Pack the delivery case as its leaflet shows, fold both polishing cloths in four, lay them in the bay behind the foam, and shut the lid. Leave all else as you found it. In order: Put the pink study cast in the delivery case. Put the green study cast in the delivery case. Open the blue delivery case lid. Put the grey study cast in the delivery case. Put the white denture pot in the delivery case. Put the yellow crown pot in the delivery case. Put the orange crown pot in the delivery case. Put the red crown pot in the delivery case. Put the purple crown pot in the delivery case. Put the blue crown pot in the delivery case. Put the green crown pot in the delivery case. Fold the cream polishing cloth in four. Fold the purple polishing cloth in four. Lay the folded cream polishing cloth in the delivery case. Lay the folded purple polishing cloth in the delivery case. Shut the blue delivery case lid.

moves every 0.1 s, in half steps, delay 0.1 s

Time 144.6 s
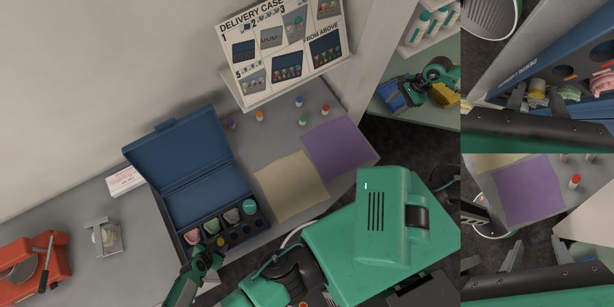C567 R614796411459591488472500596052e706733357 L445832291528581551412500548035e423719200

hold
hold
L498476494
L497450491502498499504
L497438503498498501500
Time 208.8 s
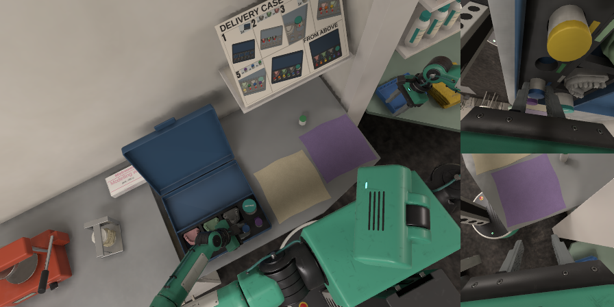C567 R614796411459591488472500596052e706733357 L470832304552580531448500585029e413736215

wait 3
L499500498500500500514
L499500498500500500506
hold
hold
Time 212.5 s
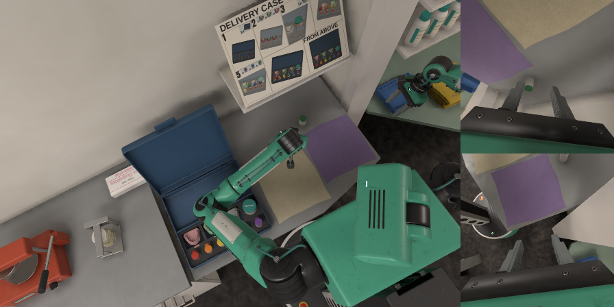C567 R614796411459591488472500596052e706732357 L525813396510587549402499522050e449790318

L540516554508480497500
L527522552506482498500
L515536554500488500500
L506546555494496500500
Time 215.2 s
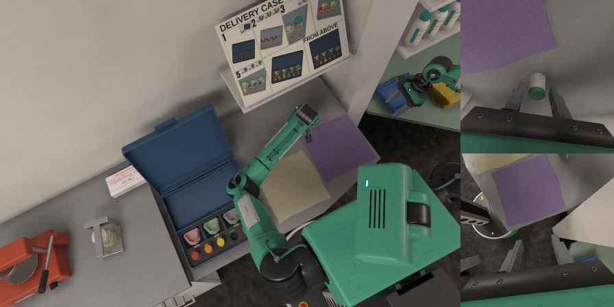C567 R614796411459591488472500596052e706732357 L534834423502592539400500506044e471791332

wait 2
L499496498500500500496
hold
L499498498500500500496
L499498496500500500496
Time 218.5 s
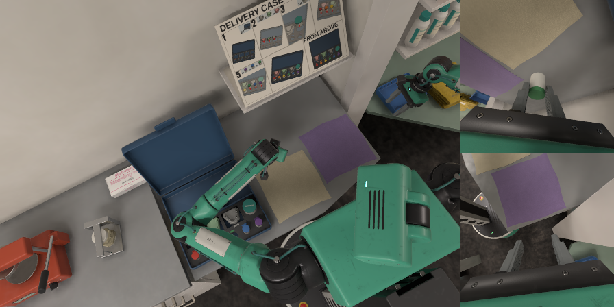C567 R614796411459591488472500596052e706733357 L500809375521590538412500548029e422779291

L438498431494520502500
L442500429496518501500
L441500427497514503500
L442500425498512501500
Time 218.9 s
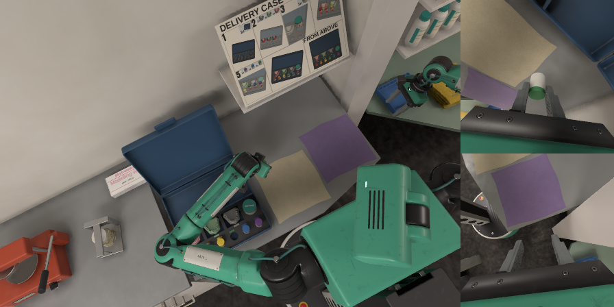C567 R614796411459591488472500596052e706733357 L486809359524592532420499560029e413772272

L445502420498512501500
L443502416498512501500
L445500415498512501500
L449502414498512501500
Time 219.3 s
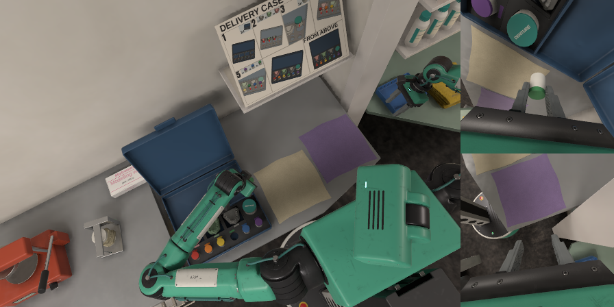C567 R614796411459591488472500596052e706733357 L474810341526592529426500567029e408761247

L452504415499512503500
L452504417499512503500
L457504420498514501500
L462506422498514501500
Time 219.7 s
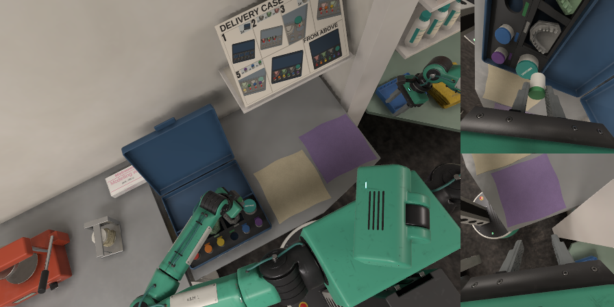C567 R614796411459591488472500596052e706733357 L464810325527592526432499573029e409749230

L469506424498512501500
L477506428496512501500
L485512431498512501500
L492530435
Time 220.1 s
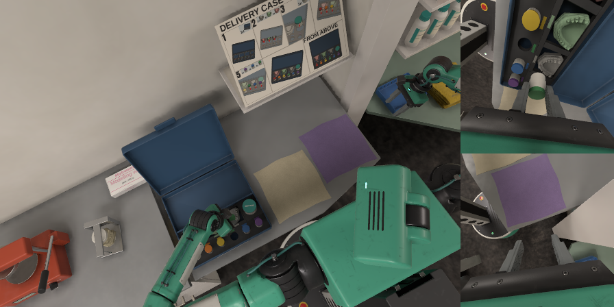C567 R614796411459591488472500596052e706733357 L458812309529593522439500579029e413733215

L495546443501502497500
L500548458503500497500
L501538472503500497500
L501520485
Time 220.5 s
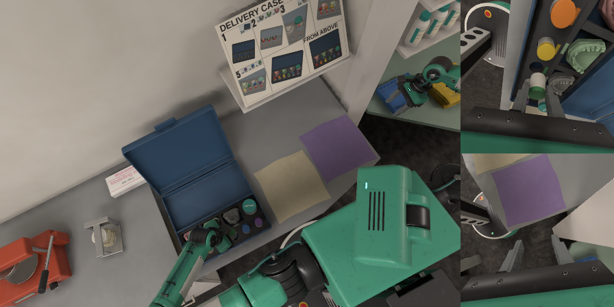C567 R614796411459591488472500596052e706733357 L457822298531592523441500581029e417724209

hold
hold
L502498499
hold
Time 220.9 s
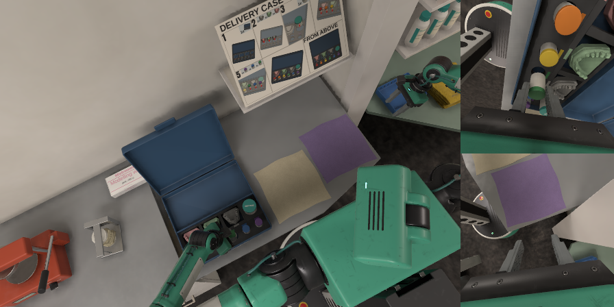C567 R614796411459591488472500596052e706733357 L457823297532592523441500581029e417724209

L502504499
L502508499
L502510499
L502510499
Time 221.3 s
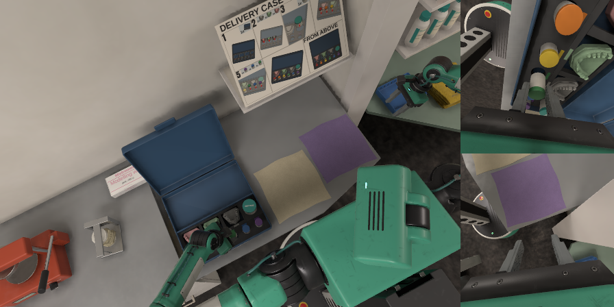C567 R614796411459591488472500596052e706733357 L458825297532592523441500581029e416725209

L502510499
L501510497
L501510497
L501510497
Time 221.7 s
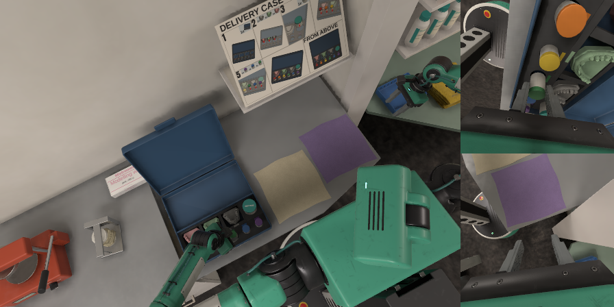C567 R614796411459591488472500596052e706733357 L458827298532592523441500581029e416726210

L501510497
L501510497
L501510497
L499510498
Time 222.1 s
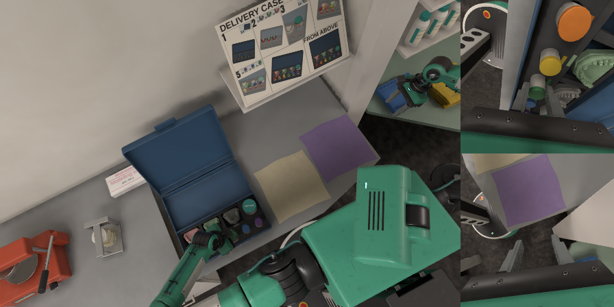C567 R614796411459591488472500596052e706733357 L458830297532592523441500581029e415728211

L500510500
L502510499
L501506497
L499498498
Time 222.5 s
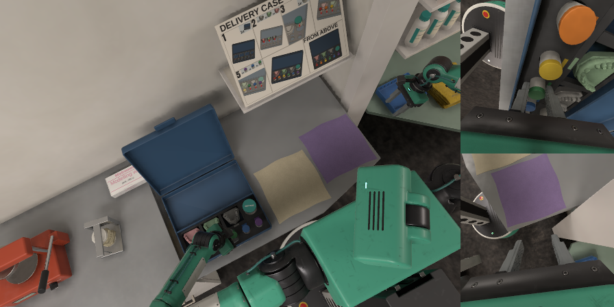C567 R614796411459591488472500596052e706733357 L458832298532592524441500581029e415729212

hold
hold
hold
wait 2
L501500497500500500514
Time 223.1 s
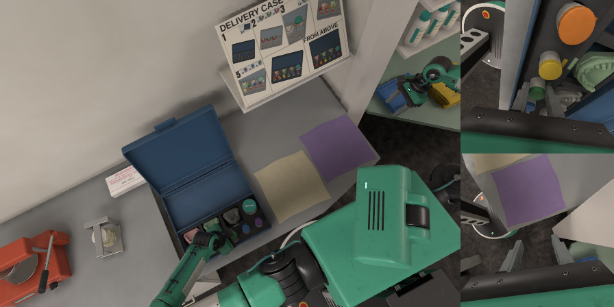C567 R614796411459591488472500596052e706733357 L458832298532592523441500581029e415730212

L501500497500500500506
hold
L499498498
hold
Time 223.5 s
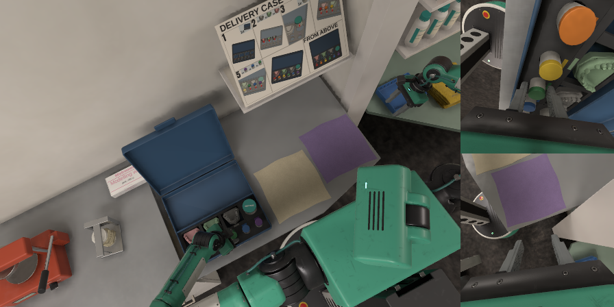C567 R614796411459591488472500596052e706733357 L458832297532592523441500581035e415730212

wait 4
L504500499
hold
hold
R483502487501498497500 L495480493
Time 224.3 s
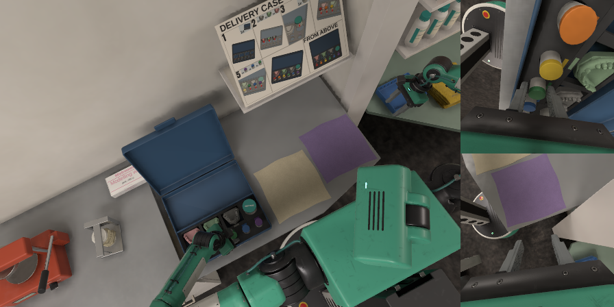C567 R614796411459591488472500596052e706733357 L458832298532592523441500581035e415730212

R463506473502498495503 L490460491501500502504
R447510463504496492500 L492452494499500503500
R436512456503496490497 L500450500497502503500
R433514453503496490500 L512452515498504505500
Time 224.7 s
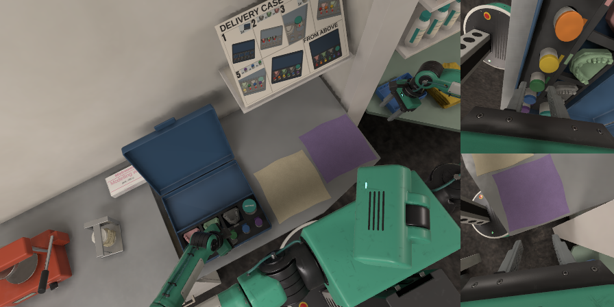C567 R606798406463592488470500595055e703733362 L457825297531592523441500581039e417724209

R433516453503496490497 L526456531496506506503
R434518455503496490500 L537462544496506506500
R434518455503494490497 L542466555496506508503
R436520455503494490500e443516566 L547474558496506508500
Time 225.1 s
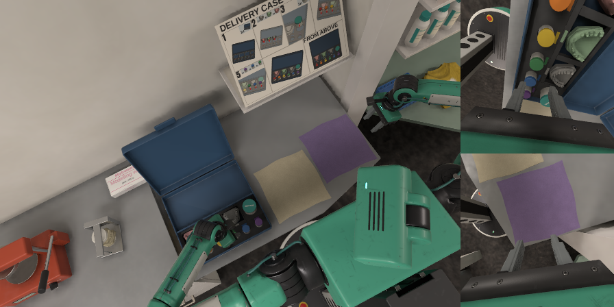C567 R589802395472595490466500594046e692738378 L463814305527595518444500583045e413734216

R437520454504496492500e436516565 L549482557496506506500
R436520455504496492500e429520565 L548492553496506506500
R436520455502496495500e422524561 L545500550496506508500
R433522453502496495500e417526560 L545508550496506508500
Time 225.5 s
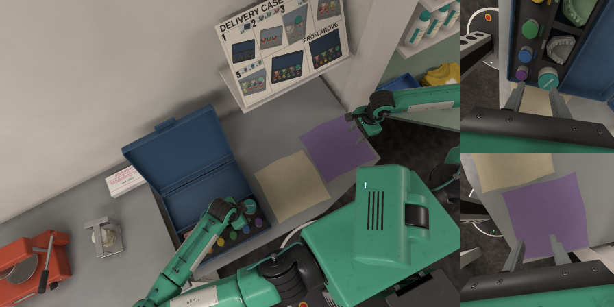C567 R574807385479597491463500593046e676742392 L473811317523596514448500586045e409755235

R432526451502494495500e408530557 L549514551496504508500
R432526450502494495500 L550518553496504508500
R434528451503496497500 L549522551498506507500
R437530452503496497500 L545526546498506507500
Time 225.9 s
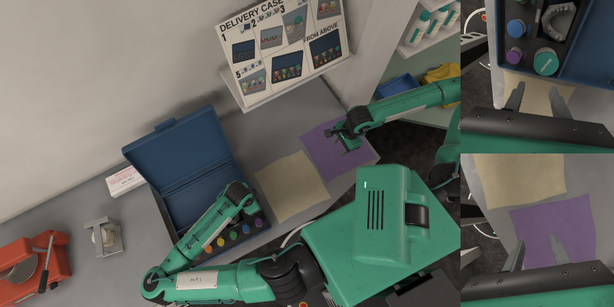C567 R561812376483598492460500592046e660748402 L482815328518598510451500587045e411768253

R439532451501496496500 L543530540496504506500
R444538456501496496500e407532519 L538534531496504506500e524536568
R451544462503496497500 L532536525498504507500
R457550468 L526544519
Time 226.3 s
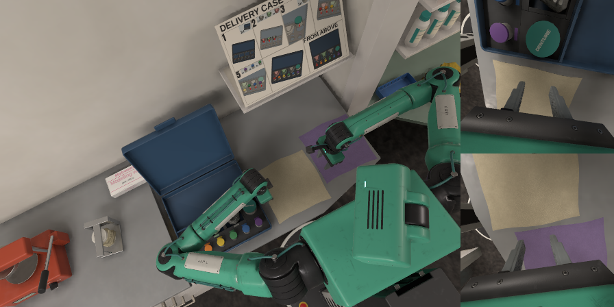C567 R547821366486599493457501590046e639756408 L492822337514599507455500589045e417779271

R466556474502498499500 L521554512
R476550481 L515548506
R487538488 L509534501
R494520494 L504518499
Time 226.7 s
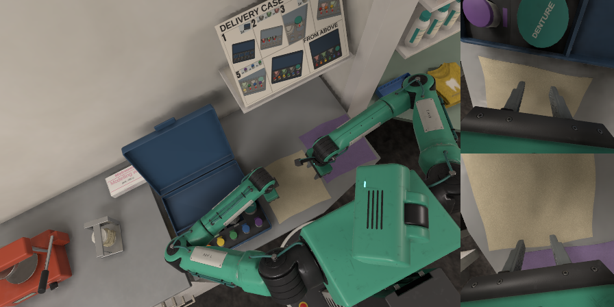C567 R538833360488599494456500590046e626766407 L496833341512599506456500590045e421786275

R499504498 L502504499
hold
hold
hold
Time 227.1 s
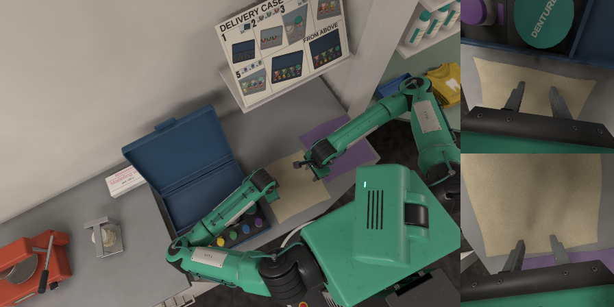C567 R538835360488599494456500590046e625766407 L496835341512599506456500590045e421786275

hold
R502498499
R504498501
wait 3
R500506500 L501506497
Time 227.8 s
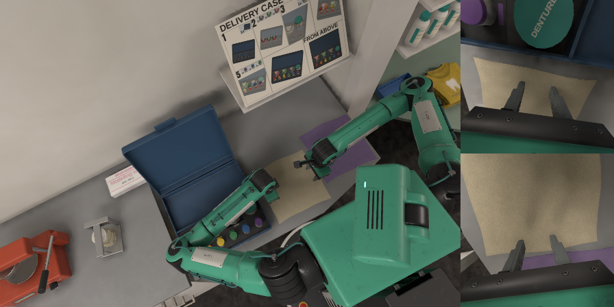C567 R538835360488599494456500590046e626766407 L496835341512599506456500590045e421786275

R500514500 L501514497
R501518497 L502518499
R501516497 L502516499
L501508497
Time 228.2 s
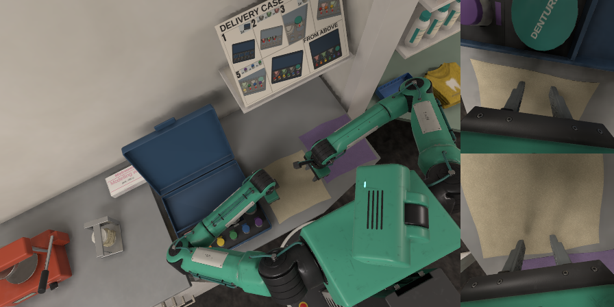C567 R538838360488599494456500590046e626768406 L496838341512599506455500590045e422788274

R502502499 L501502497
hold
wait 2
R501500497 L502500499
R501502497 L502502499
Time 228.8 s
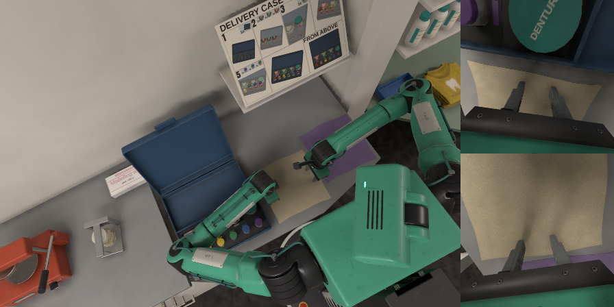C567 R538839360488599494456500590046e626768406 L496839341512599506455500590045e422788274

R499504498 L502504499
R500504500 L504504499
R502504499 L504504499
R501504497500500500495 L502504499500500500496
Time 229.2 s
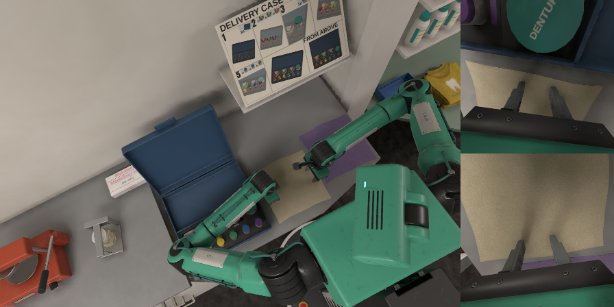C567 R538840360488599494456500590046e626769406 L497840341512599506456500590045e422788274

R501504497 L502504499
R499504498 L501504497
hold
hold
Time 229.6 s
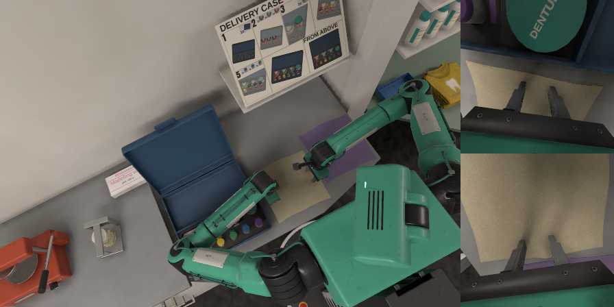C567 R538841360488599494456500590041e626769406 L497841341512599507456499590041e422788274

hold
hold
hold
hold
hold
hold
R501502497
hold
hold
R501504497
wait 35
R501504497500500500493 L502506499500500500493
hold
L501504497
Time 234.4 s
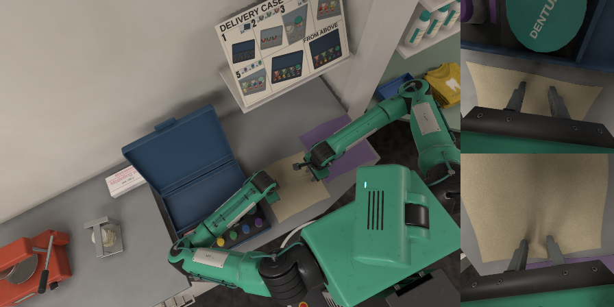C567 R538841360488599494456500590034e625769406 L497841341512599506456500590041e423788274

R500504500 L501504497500500500504
hold
hold
R502504499500500500505 L500504500500500500514
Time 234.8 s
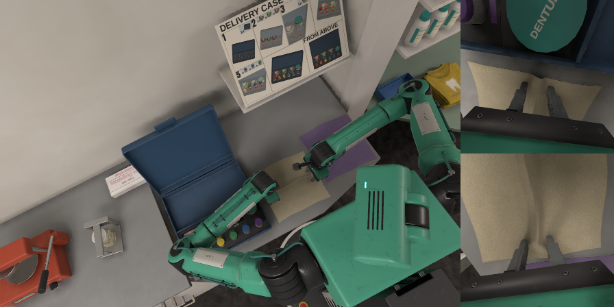C567 R538841360488599494456500590034e625769406 L497841341512599506456500590035e422788274

hold
L501504497500500500490
L501504497500500500490
R502504499500500500505 L501504497500500500496
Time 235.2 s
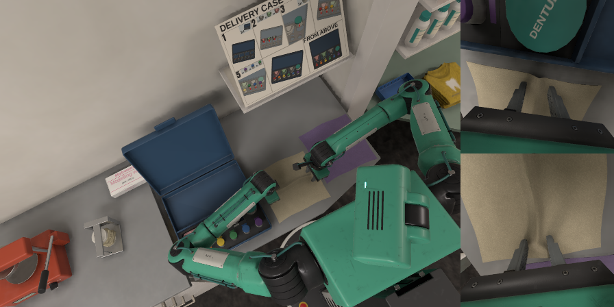C567 R538841360488599494456500590034e625769406 L497841341512599506456500590039e422788274

R502504499500500500497
hold
hold
R501504497500500500493 L500504500500500500494
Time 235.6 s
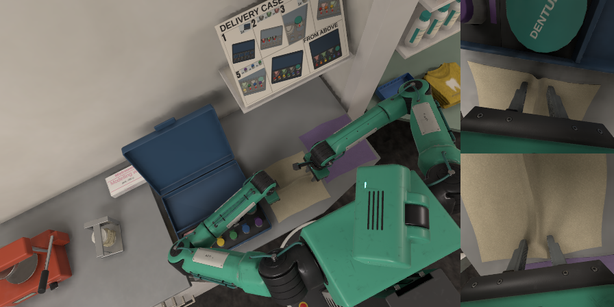C567 R538841360488599494456500590036e626769406 L497841341512599506456500590035e422788274

hold
R502504499500500500495 L499504498500500500495
hold
R502504499500500500494 L501504497500500500494
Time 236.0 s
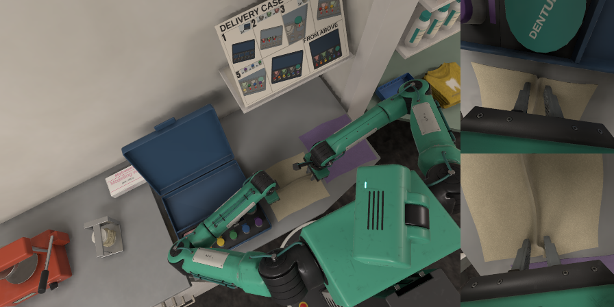C567 R538841360488599494456500590025e626769406 L497841341512599507456500590025e422788274

hold
R501504497500500500495 L500506500500498500495
hold
R502504499500500500495 L501504497498500501495
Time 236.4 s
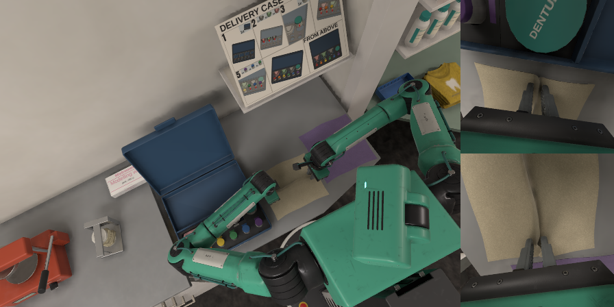C567 R538841360488599494456500590015e625769406 L497841341513599507456500590015e422788273

hold
R500504500500500500497 L499504498500500500497
hold
R501504497 L501504497500500500495
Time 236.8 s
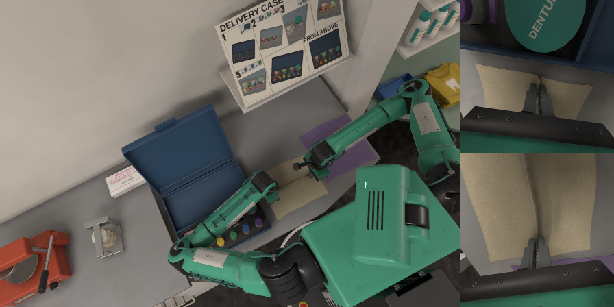C567 R538840360488599494456500590005e625769406 L497841341512599506456500590005e422788274

hold
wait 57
R502498499
hold
R499500498500500500495
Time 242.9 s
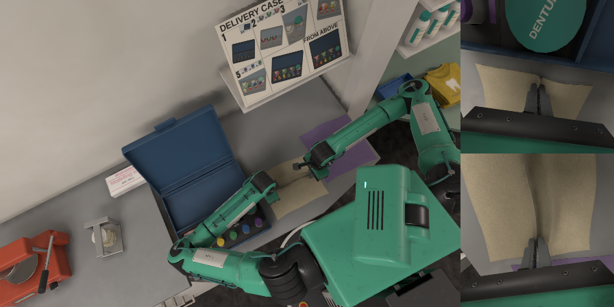C567 R538840360488599494456500590005e625769406 L497841341512599506456500590002e422788274

L501506497
hold
R502500499
R502500499500500500505
hold
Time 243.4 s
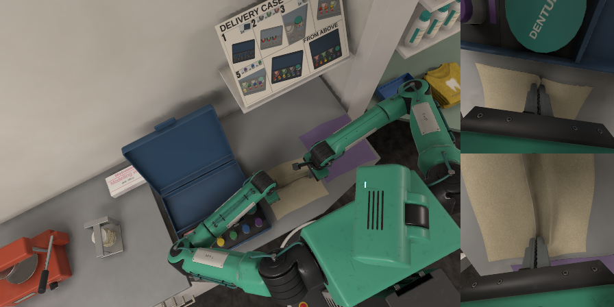C567 R538840360488599494456500590002e625769406 L497841341512599507456500590002e422788274

R502500499500500500495
hold
hold
hold
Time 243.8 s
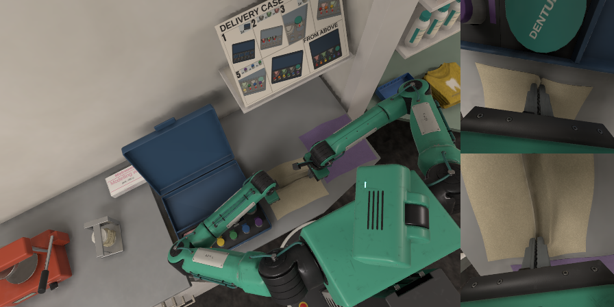C567 R538840360488599494456500590002e625769406 L497841341512599507456500590002e422788274

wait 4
R500488500501500502500 L500490500
R501474504503500503500 L497476503503500501500
R499462509505500502500 L494462508505500502500
R496458512505500502500 L493456511506498504500
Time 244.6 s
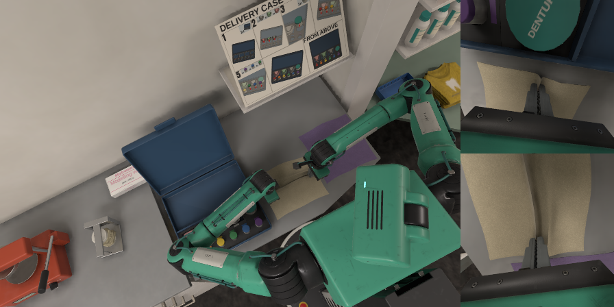C567 R538838361487599495455499590002e626768406 L496838341512599507456499590002e422788274

R494458519508500504500 L489458518506498504500
R489462529510500503500 L488464525508500506500
R485468535510500503500 L482466534510500505500
R480470541510500505500 L480468539510500505500
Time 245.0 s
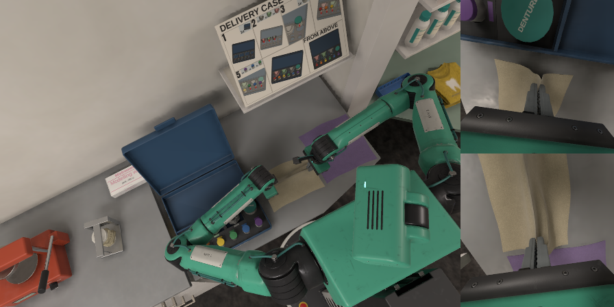C567 R535828367484599501456492589002e626762408 L494829347509599514456492589002e420784278

R477472544510500505500 L477472544508500506500
R477474548510500505500 L478474546508500506500
R477476548510500505500e494476506 L476474546510500505500
R478476548510500505500 L478474546511500507500
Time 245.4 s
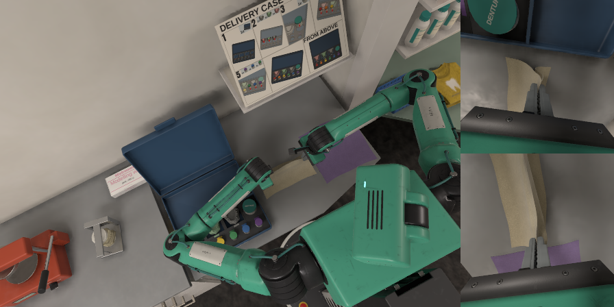C567 R530822377480598508456484588002e625757410 L488823357506598520456484588002e420781282

R477476544510500505500 L477476544511500507500
R479476543510500505500 L478476541510500505500
R479476543510500505500 L478478541510500505500
R480478545510500505500 L481478543510500505500
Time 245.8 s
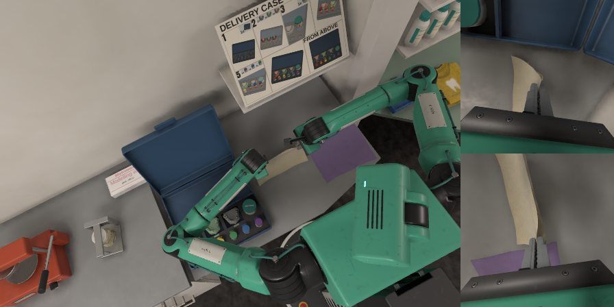C567 R525818386477596514456477587002e624754410 L484818366502596527457477587002e420779284

R482480544510500505500 L481478543510500505500
R480480545510500505500 L479480543510500505500
R480482545510500505500 L477482544510500505500
R479484543510502505500 L478482541510500505500
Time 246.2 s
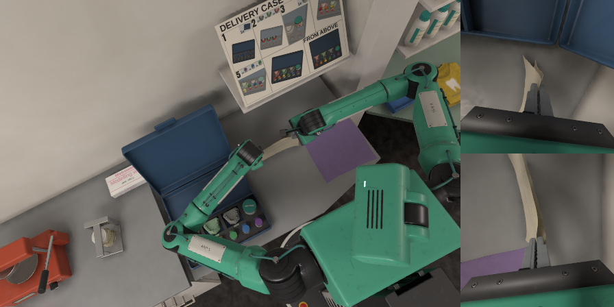C567 R519813398473594522457468585002e623751411 L478813377499594534458468585002e420776289

R484486533508500504500 L482486534508500506500
R491490522505500502500 L489490523506500504500
R498494511 L495494510
hold
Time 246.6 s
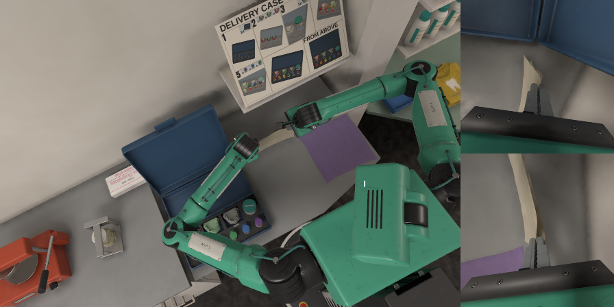C567 R516811405471592526459463583002e622750411 L475811384496592539459463583002e420775291

hold
hold
hold
hold
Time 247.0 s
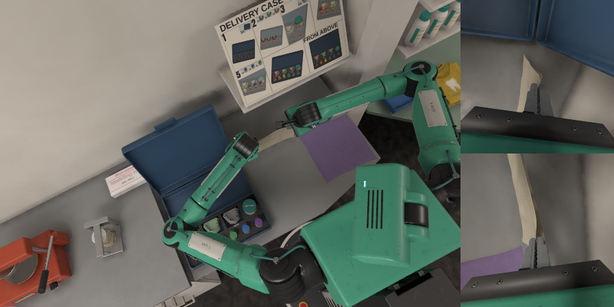C567 R516811405471592526459463583002e622750411 L475811384496592539459463583002e420775291

hold
hold
hold
hold
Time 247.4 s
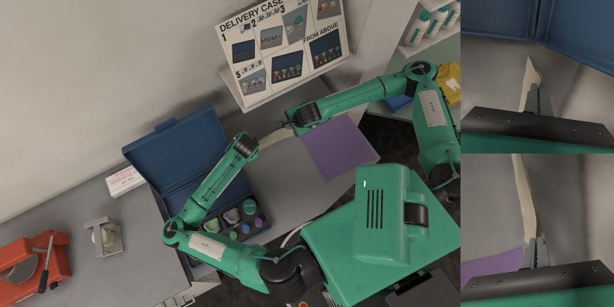C567 R516811405471592526459463583002e622750411 L475811384496592539459463583002e420775291

hold
hold
hold
hold
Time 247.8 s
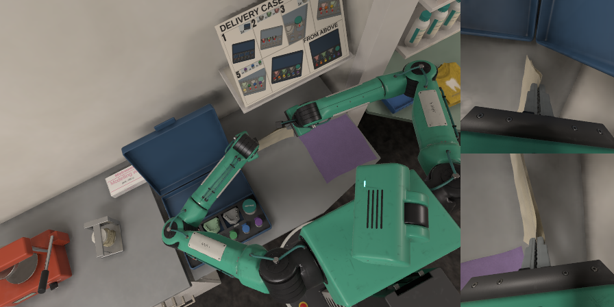C567 R516811405471592526459463583002e622750411 L475811384496592539459463583002e420775291

hold
hold
hold
hold
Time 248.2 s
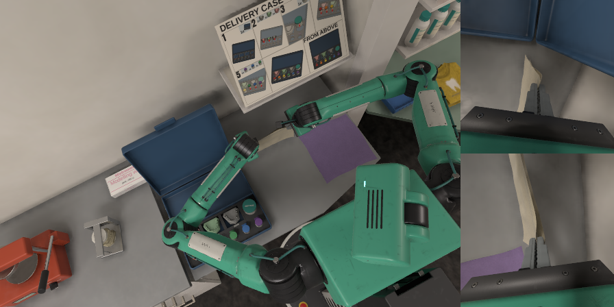C567 R516811405471592526459463583002e622750411 L475811384496592539459463583002e420775291

hold
hold
hold
hold
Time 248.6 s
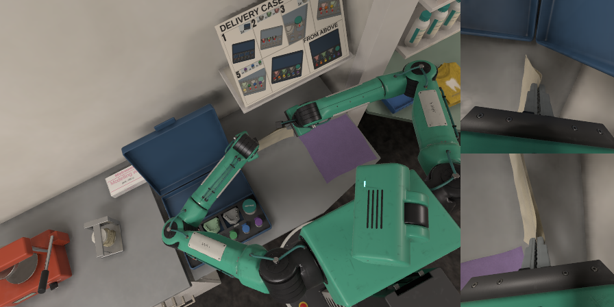C567 R516811405471592526459463583002e622750411 L475811384496592539459463583002e420775291

hold
hold
R506504492502500499500e498496501 L505504490
R509510484 L509510482
R513514476 L511514477
